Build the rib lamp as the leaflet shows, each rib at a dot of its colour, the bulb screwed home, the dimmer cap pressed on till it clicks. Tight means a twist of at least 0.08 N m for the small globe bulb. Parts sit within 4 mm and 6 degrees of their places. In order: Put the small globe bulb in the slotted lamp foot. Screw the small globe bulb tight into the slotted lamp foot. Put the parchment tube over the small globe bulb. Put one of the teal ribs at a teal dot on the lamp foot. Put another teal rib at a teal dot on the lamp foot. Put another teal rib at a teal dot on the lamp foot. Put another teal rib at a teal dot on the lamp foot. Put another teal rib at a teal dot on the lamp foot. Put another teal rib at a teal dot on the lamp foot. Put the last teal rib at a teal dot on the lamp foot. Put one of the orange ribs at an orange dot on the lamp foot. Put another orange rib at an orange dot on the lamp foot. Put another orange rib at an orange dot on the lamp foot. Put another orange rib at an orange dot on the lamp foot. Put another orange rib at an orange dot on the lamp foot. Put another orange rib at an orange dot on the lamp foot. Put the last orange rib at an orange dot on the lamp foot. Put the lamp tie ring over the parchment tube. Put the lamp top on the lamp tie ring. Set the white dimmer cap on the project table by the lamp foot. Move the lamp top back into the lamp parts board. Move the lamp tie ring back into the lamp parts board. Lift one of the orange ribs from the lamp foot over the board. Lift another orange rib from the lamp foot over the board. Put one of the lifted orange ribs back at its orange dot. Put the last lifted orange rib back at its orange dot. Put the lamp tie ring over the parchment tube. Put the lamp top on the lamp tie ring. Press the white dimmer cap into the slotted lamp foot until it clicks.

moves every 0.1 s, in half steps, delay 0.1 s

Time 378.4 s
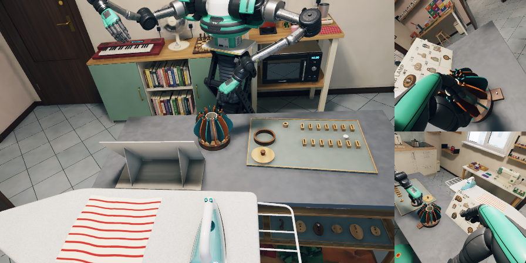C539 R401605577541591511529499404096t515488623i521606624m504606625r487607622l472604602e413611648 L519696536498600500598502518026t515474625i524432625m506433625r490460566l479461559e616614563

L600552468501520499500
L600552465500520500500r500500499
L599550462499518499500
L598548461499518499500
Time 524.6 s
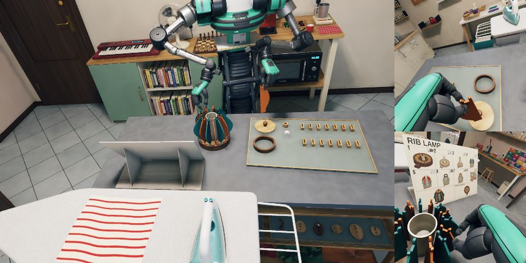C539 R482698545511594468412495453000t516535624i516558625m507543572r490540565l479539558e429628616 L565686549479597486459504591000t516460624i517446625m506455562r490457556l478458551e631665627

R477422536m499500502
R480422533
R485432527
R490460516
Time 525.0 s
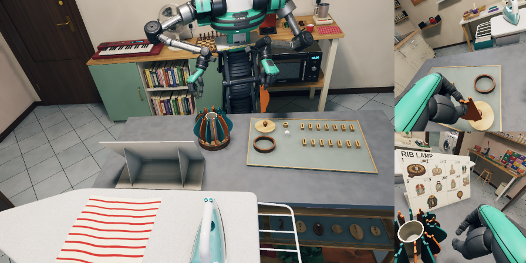C539 R478685551511594468412494453000t516535624i516558625m506543574r490540566l479539559e424622623 L565686549479597486459504591000t516460624i517446625m506455562r490457556l478458551e631665627

hold
hold
R501500499
R500496500
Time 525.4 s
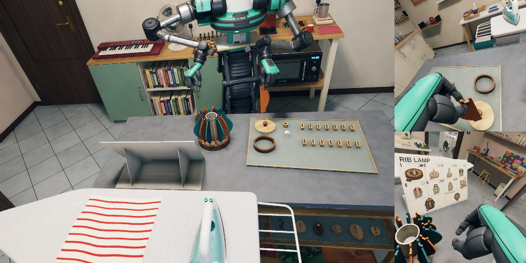C539 R477680553511594468412494453000t516535624i516558625m506543574r490540566l479539559e423620625 L565686549479597486459504591000t516460624i517446625m506455562r490457556l478458551e631665627

R500472500501492499500
R499446501501484499500
R493416502500476497500
R487400502500468494500
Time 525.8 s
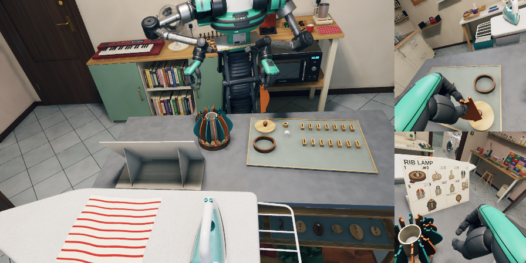C539 R477673553514594470416495446000t516535624i516558625m506543574r490540566l479539559e420615630 L565686549479597486459504591000t516460624i517446625m506455562r490457556l478458551e631665627

R479392505501464493500
R472394506501462493500
R465400508501462493500e488466594
R459406508501460493500 L496500499
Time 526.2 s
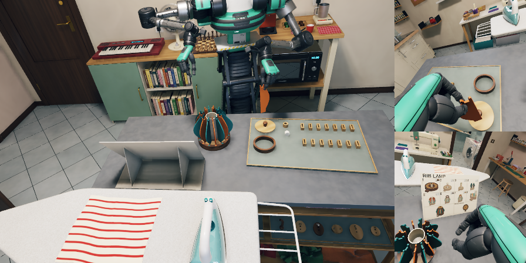C539 R472651554525594475432499427000t516535624i516558625m506543574r490540566l479539559e416605648 L565686549479597486459504591000t516460624i517446625m506455562r490457556l478458551e631665627

R455412510501460493500 L479502493
R448418511503462494500 L459506485
R442424511503462494500 L444508480
R438430513503460494500 L440510479
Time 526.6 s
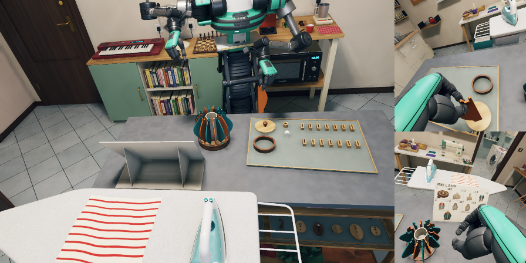C539 R463634557534593485454502411000t516535624i516558625m506543574r490540566l479539559e417603662 L559687547479597486459504591000t516460624i517446625m506455562r490457556l478458551e625666624

R434434514503460494500 L441510480e453500471
R431440517503462494500 L441508480e454496473
R427446519504462496500 L441508480499500501500e451496476
R424452519504460496500 L440508482
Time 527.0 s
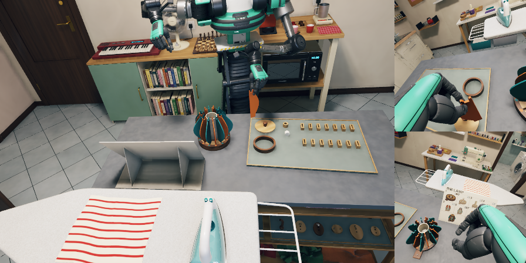C539 R449621561540592497480505402000t516535624i516558625m506543574r490540566l479539559e417604664 L547689543479597487459504591000t516460624i517446625m506455562r490457556l478458551e614665618

R419460522506460497500 L440510482
R411466523504460498500 L441508480
R404474525504462498500 L444508480
R402482525504464498500 L449508484
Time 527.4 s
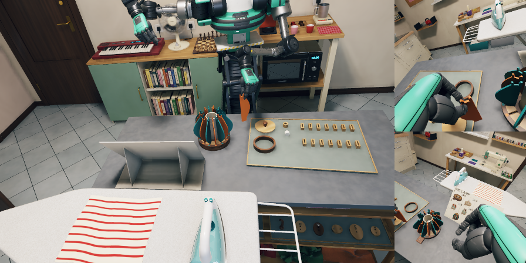C539 R432612565541591511508509401000t516535624i516558625m506543574r490540566l479539559e417604658 L535691539479597487459504591000t516460624i517446625m506455562r490457556l478458551e603664614

R414490523504470498500 L467504491
R435498519504476498500
R465500511504486501500
hold
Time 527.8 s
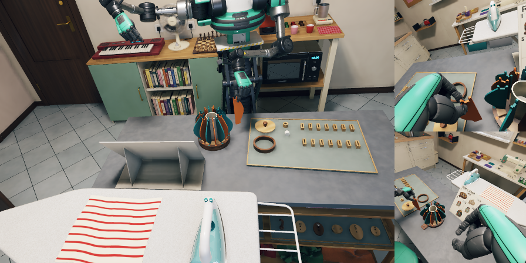C539 R416611570540590520526510404000t516535624i516558625m506543574r490540566l479539559e416604652 L529692537479597486459504591000t516460624i517446625m506455562r490457556l478458551e599663613

hold
hold
L483506495500498500500t503490496i501511496
L467512488501498501500e471488489
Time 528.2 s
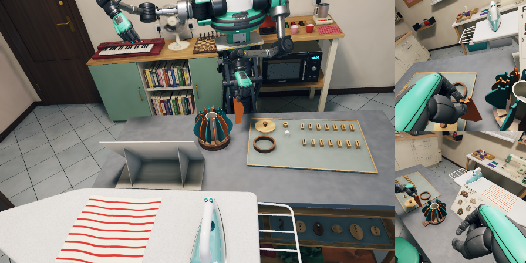C539 R415611570538590522528512405000t516535624i516558625m506543574r490540566l479539559e416604650 L529692537479597486459504591000t516460624i517446625m506455562r490457556l478458551e598663613

L459514488503498503500e470480480
L462514488e474474475
L464514488e477472475
L466510490501500501500e477470475
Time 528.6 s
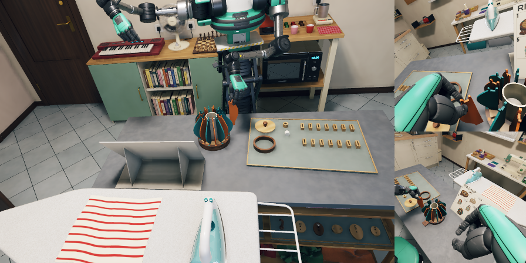C539 R415611570538590522528512405000t516535624i516558625m506543574r490540566l479539559e416604650 L521696535478597487458502591000t516460624i516446625m506455562r490457556l478458551e593658609

L467510491e477470478
L469510489e477470478
L471508489e477470481
L473508491e477472484
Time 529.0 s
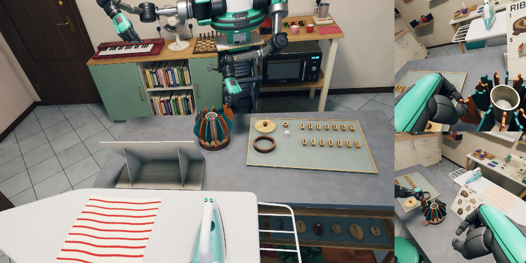C539 R415611570538590522528512405000t516535624i516558625m506543574r490540566l479539559e416604650 L514698532477597488457501590000t516460624i516446625m506455562r490457556l478458551e588652604

L477506492e477476486
L481506493e480482492
L490504496e487492496
Lt501489497e497496497
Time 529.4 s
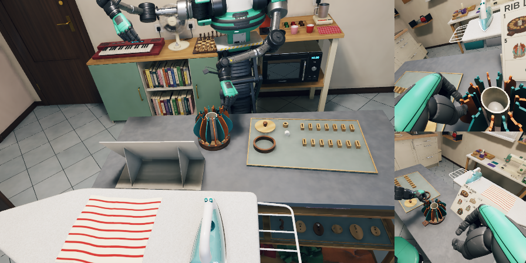C539 R415611570538590522528512405000t516535624i516558625m506543574r490540566l479539559e416604650 L510699531477597488457501590000t516460624i516446625m506455562r490457556l478458551e584649603

hold
hold
L499498501499502499500
L499500501497504497500e506494494
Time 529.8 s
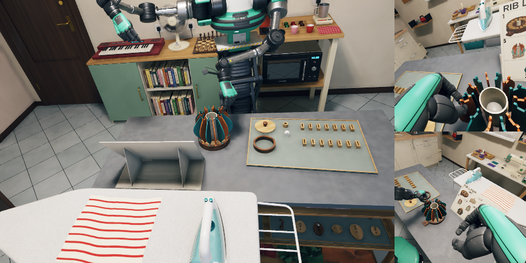C539 R415611570538590522528512405000t516535624i516558625m506543574r490540566l479539559e416604650 L510699530477597488457501590000t516460624i516446625m506455562r490457556l478458551e584648602

L499500501496506499500e508490491
L501500501497506500500
L501496501499506499500e511490491
L501500501499506499500e510490490
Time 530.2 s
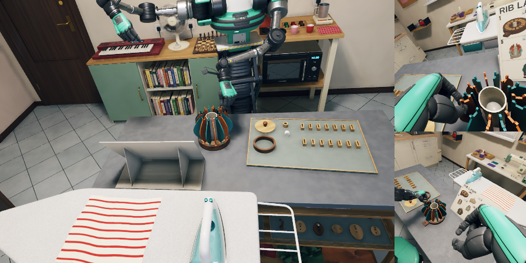C539 R415611570538590522528512405000t516535624i516558625m506543574r490540566l479539559e416604650 L509699531477596486461504592000t516460624i516446625m506455562r490457556l478458551e586647601

L499498501496506499500e510488490
L499498501496506499500
Le507490493
L501500501499504499500
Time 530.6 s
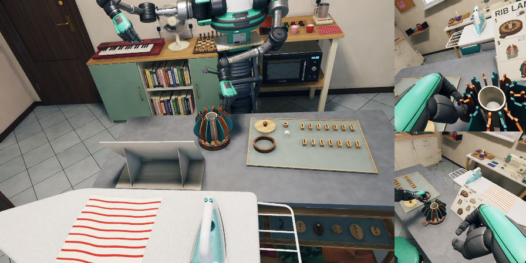C539 R415611570538590522528512405000t516535624i516558625m506543574r490540566l479539559e416604650 L509699531478596485465506593000t516460624i516446625m506455562r490457556l478458551e587645600

L501498501499504499500
hold
hold
hold
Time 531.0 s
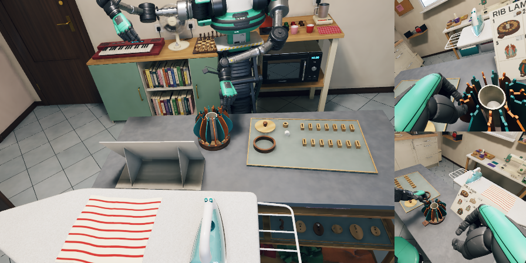C539 R415611570538590522528512405000t516535624i516558625m506543574r490540566l479539559e416604650 L509699531478596485467508594000t516460624i516446625m506455562r490457556l478458551e588644599

L497500503
L494498503
Lt500490496
hold
hold
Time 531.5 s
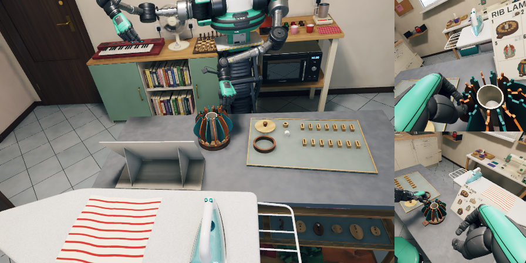C539 R415611570538590522528512405000t516535624i516558625m506543574r490540566l479539559e416604650 L508699531478596485467507594000t515460624i516446625m506455562r490457556l478458551e588644599

L500504500
L500508500
L500510500e499496499
L503510500
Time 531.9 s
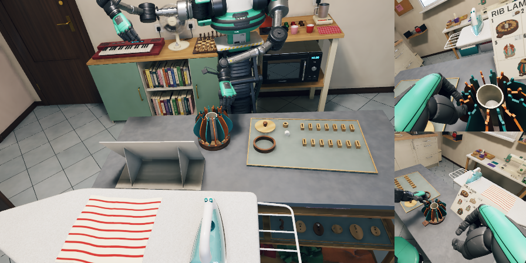C539 R415611570538590522528512405000t516535624i516558625m506543574r490540566l479539559e416604650 L508700531478596485467507594000t515460624i516446625m506455562r490457556l478458551e587644599

hold
L501502501
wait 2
L500504500
L500508497
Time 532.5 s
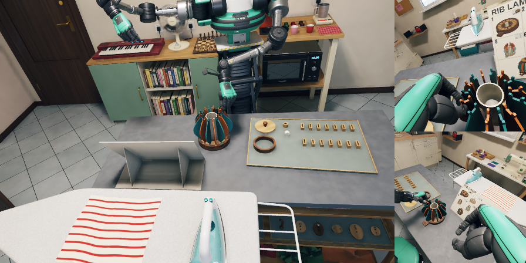C539 R415611570538590522528512405000t516535624i516558625m506543574r490540566l479539559e416604650 L508701531478596485467508594000t515460624i516446625m506455562r490457556l478458551e587644599

L501512496
L501512499t501492498i502509497
Lt500497499i500503499
L500502500t500501500i500499500
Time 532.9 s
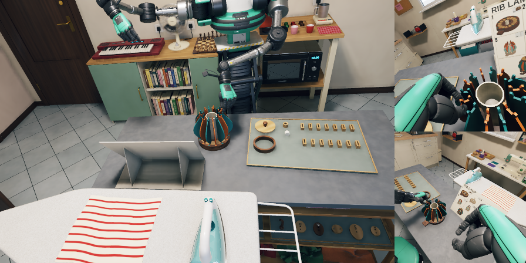C539 R415611570538590522528512405000t516535624i516558625m506543574r490540566l479539559e416604650 L509703531478596485467507594000t515460624i516446625m506455562r490457556l478458551e587645599

Lt500501500i500499500
Lt500502500i500498500
Lt500502500i500498500
hold
Lm500500502r500501502l500501501
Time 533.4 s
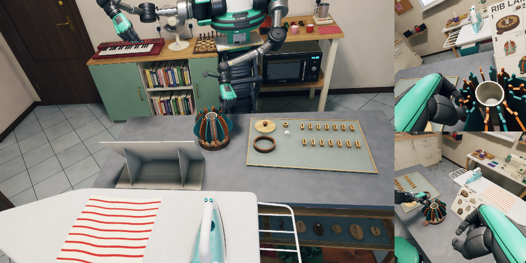C539 R415611570538590522528512405000t516535624i516558625m506543574r490540566l479539559e416604650 L509704531478596485467507594000t515463624i516443626m506455562r490457556l478458551e587645599

Lt500501500m500501505r500502503l500502504
Lt500501500m500503506r500504505l501503504
Lt500501500m500501507r500501506l501501505
Lt500501500r500500504
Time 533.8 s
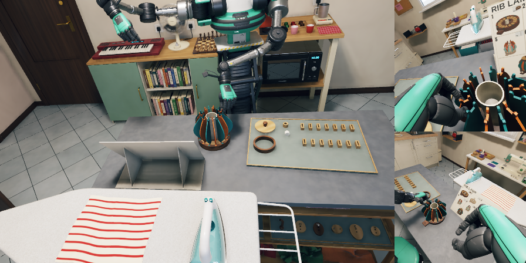C539 R415611570538590522528512405000t516535624i516558625m506543574r490540566l479539559e416604650 L509703531478596485467508594000t515464624i516442626m507457568r490460560l478461554e587645599

Lm500499504r500499503l501500503
L503498500r500500502l500500502
L510492504m500500502r500500502l500500502
L519486507m500500502r500500502
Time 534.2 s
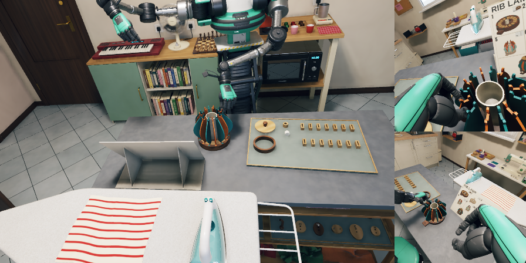C539 R415611570538590522528512405000t516535624i516558625m506543574r490540566l479539559e416604650 L509703531478596485467508594000t515465624i516442626m507457572r490459564l479461558e587645599

L526474508
L527460509
L527448509
L526440508
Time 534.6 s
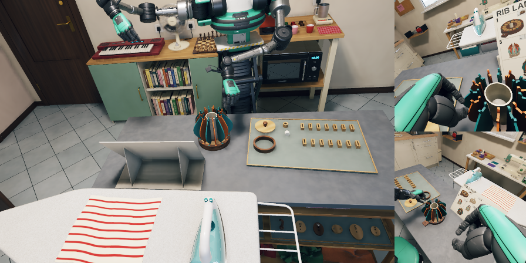C539 R415611570538590522528512405000t516535624i516558625m506543574r490540566l479539559e416604650 L514695533478596484467508594000t515465624i516442626m507457574r490459566l478461559e595644598

L523438508e532478486
L519446507e525476488
L510468504
hold
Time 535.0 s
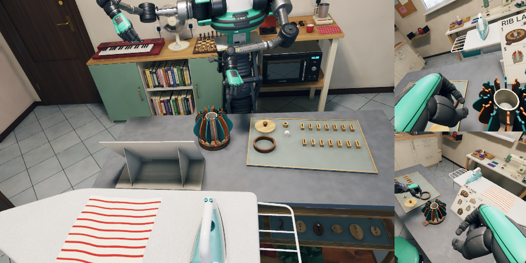C539 R415611570538590522528512405000t516535624i516558625m506543574r490540566l479539559e416604650 L518685534478596484467508594000t515465624i516442626m507457574r490459566l478461559e601640596

L500498500
hold
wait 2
Lt500502501i499497501m500500501
Lt500511502i500485502m499499511
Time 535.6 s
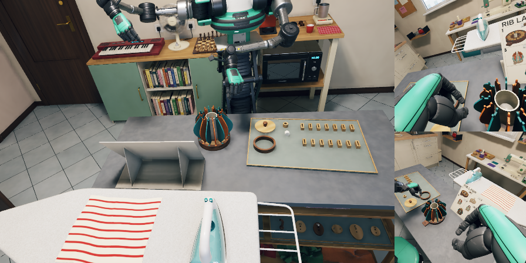C539 R415611570538590522528512405000t516535624i516558625m506543574r490540566l479539559e416604650 L518685534478596485467508594001t515465625i516442626m507457574r490459566l478461559e600640596

Lt500528502i500471502m498485534
Lt500540499i504463499m498458547
Lt500537496i507467496m499446538
Lt500523496i506480496m502452517
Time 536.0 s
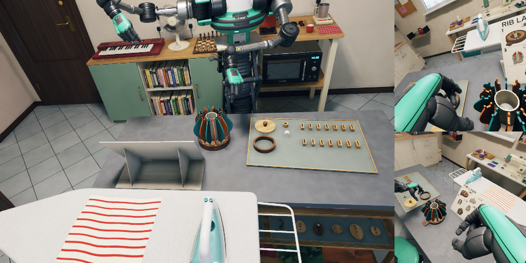C539 R415611570538590522528512405000t516535624i516558625m506543574r490540566l479539559e416604650 L518685534478596485467508594075t515502625i519404626m504421623r490459566l478461559e600640596

Li505491498m502473503
Lm502488499
Li501499500
L510502496501500499500t500494501i500506501m500504499
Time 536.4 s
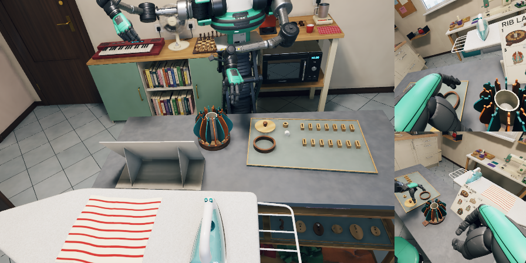C539 R415611570538590522528512405000t516535624i516558625m506543574r490540566l479539559e416604650 L518685534478596485467508594096t515512623i524394624m507394625r490459566l478461559e600640596

L528510485503498494500i500505501m500505500
L547516473505496491500t500491501i500507501m500508500
L559518467507496490500t500493500i500505500m500506500
L563520463507496490500t500490500i500509500m500509500
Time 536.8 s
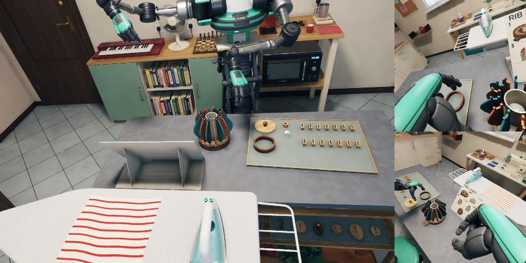C539 R415611570538590522528512405000t516535624i516558625m506543574r490540566l479539559e416604650 L526687530484598488465506594086t515503624i524402626m506402625r490459566l478461559e604640596

L563520463508496488500t500494500i500511500m500512500
L561520464508496488500t500492500i500511500m500512500
L561518464508496488500t500489500i500511500m500512500e517488497
L564522464508496488500t500487500i500511500m500512500e515488495
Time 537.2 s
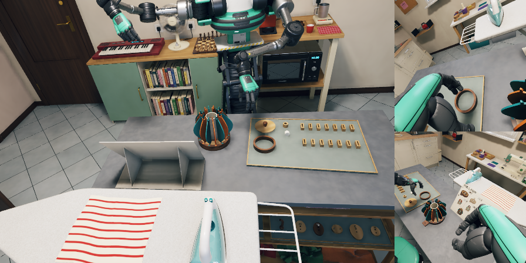C539 R415611570538590522528512405000t516535624i516558625m506543574r490540566l479539559e416604650 L538691524490599493464503593066t515495624i524414626m506414625r490459566l478461559e606639596

L564524464508498488500t500488500i500511500m500512500
L559536467507498490500t500489500i500512500m500512500
L549556472505498491500t500490500i500505500m500505500
L535576481506498494500i500506500m500505500
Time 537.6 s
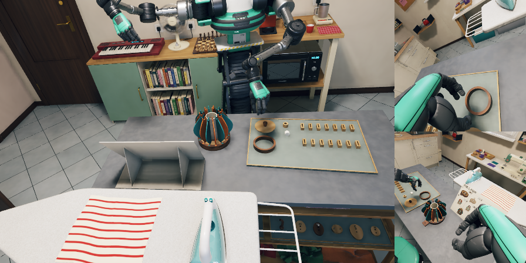C539 R415611570538590522528512405000t516535624i516558625m506543574r490540566l479539559e416604650 L552700516498600499462500592034t515479624i524429626m506429625r490459566l478461559e608639595

L517580491t500499500m500502500
L504564498i500502500m500501500r500501500
L499536501t500501500i500501500m500501500
Lt500495499i500503499m500502499r500500499
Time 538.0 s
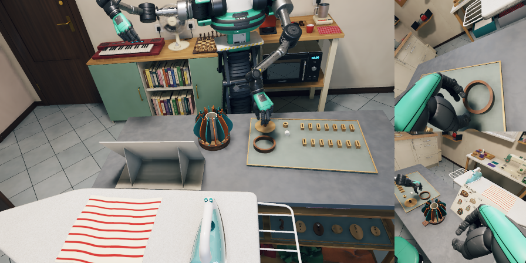C539 R415611570538590522528512405000t516535624i516558625m506543574r490540566l479539559e416604650 L554712515500600501461499592031t515477624i524432626m506431625r490460566l478461559e604643597

Lt500497500i500501500m500501500r500500501
Lt500497500i500502500m500502500r500499500
L503500500t500502500i500499500m500499500r500500501
R501500499 L503500500t500501500i500499500
R503500497 L504500501m500499500 B500500498
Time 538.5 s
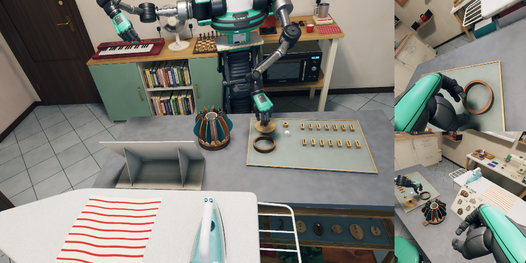C539 R415611570538590522528512405000t516535624i516558625m506543574r490540566l479539559e416604650 L554713515500600500461500592026t515474624i524433625m506432625r490460566l478461559e604643597

R504498496500498500500 L506500503500498500500 B501500497
R506498494 L509500503 B501500496
R507500490500498500500 L511500503500498500500 B501500495
R508500488500498500500 L514500502500498500500 B501500493
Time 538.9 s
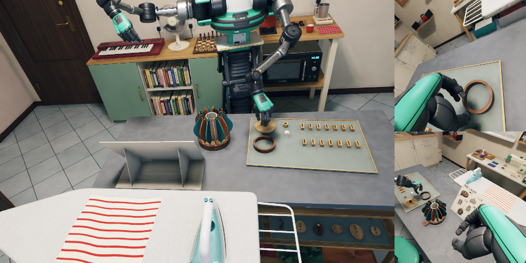C539 R415611570538590522528512405000t516535624i516558625m506543574r490540566l479539559e416604650 L554713515500600500461500592028t515475624i524432625m506432625r490460566l478461559e605644597

R510498490500496500500 L516498504500496500500e514494500 B501500492
R512498490 L518498504500496500500 B501499491
R512500487500496500500 L520498505500496500500 B502499491
R514500486499496499500 L521500507500496500500 B502500490
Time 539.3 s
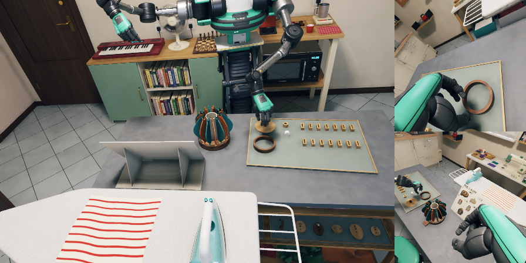C539 R415611570538590522528512405000t516535624i516558625m506543574r490540566l479539559e416604650 L554713515500600500461500592028t515475624i524432625m506432625r490460566l478461559e606643595

R515500481500494500500 L524502504500496500500 B502500488
R519498480499494501500 L527500506500494500500 B502499487
R519500480499494501500 L531500508500494500500 B503499486
R519502477500494500500 L528500508500494500500 B502500485
